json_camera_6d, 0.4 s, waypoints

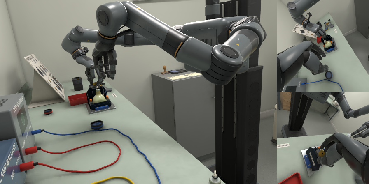R -209 -49 1030, 10 96 26, 85 5 -53, 31, tips 17 23 124, 26 71 125, 6 70 124, -13 41 61. L -108 -65 782, 10 96 26, 56 16 -81, 30, tips 17 -24 123, 26 -70 125, 6 -71 125, -13 -40 67. Base. Camera 322, -10 -96 -26
{"right": {"position": [-0.209, -0.049, 1.030], "rotation": [0.522, -0.276, 0.807, 0.847, 0.054, -0.529], "gripper": 0.031, "thumb": [0.017, 0.023, 0.124], "index": [0.026, 0.071, 0.125], "middle": [0.006, 0.070, 0.124], "ring": [-0.013, 0.041, 0.061]}, "left": {"position": [-0.108, -0.065, 0.782], "rotation": [0.820, -0.230, 0.524, 0.563, 0.159, -0.811], "gripper": 0.030, "thumb": [0.017, -0.024, 0.123], "index": [0.026, -0.070, 0.125], "middle": [0.006, -0.071, 0.125], "ring": [-0.013, -0.040, 0.067]}, "base": [0.000, 0.000, 0.000]}

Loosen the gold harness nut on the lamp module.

{"right": {"position": [-0.210, -0.048, 1.030], "rotation": [0.863, -0.219, 0.455, 0.495, 0.185, -0.849], "gripper": 0.033, "thumb": [0.017, 0.022, 0.124], "index": [0.025, 0.071, 0.125], "middle": [0.006, 0.071, 0.124], "ring": [-0.013, 0.040, 0.066]}, "left": {"position": [-0.108, -0.065, 0.781], "rotation": [0.820, -0.230, 0.524, 0.563, 0.159, -0.811], "gripper": 0.031, "thumb": [0.017, -0.022, 0.124], "index": [0.026, -0.070, 0.125], "middle": [0.006, -0.071, 0.125], "ring": [-0.013, -0.040, 0.067]}, "base": [0.000, 0.000, 0.000]}
